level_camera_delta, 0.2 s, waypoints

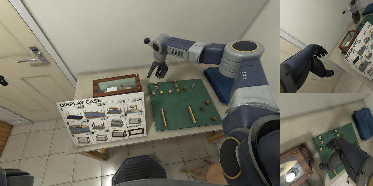R 83 574 510, -39 88 -28, 68 48 56, 66, tips 15 6 124, 21 87 126, 4 88 125, -13 88 122, -27 88 109. L -457 318 208, 8 98 19, -36 21 -91, 66, tips 15 -6 125, 21 -87 125, 4 -87 125, -12 -88 122, -27 -89 109. Base. Head -9 56. Camera 1577, 0 84 55, 100 0 0

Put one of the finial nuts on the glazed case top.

R547505493501472502500t500500500m500499500r500500500l500502499 L500500500t500500500i500500500m500500500r500500500l500499500 B500500500
